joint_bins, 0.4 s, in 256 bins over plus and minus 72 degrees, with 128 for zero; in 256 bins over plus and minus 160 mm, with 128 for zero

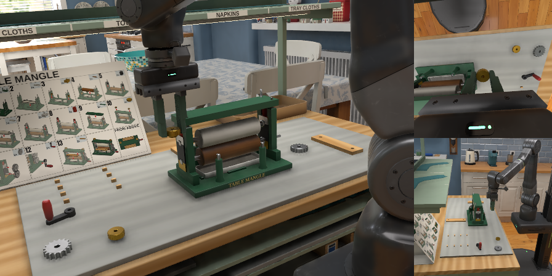R joints -39 19 94 0 67 39, 419 206 968, 0 0 -100, 0 100 0, 29. Torso joints 376. Base. Camera -240 480 1184, 84 -44 -32, -49 -87 -7

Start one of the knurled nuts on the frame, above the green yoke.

140 131 113 128 141 116 55 128 128 128 128
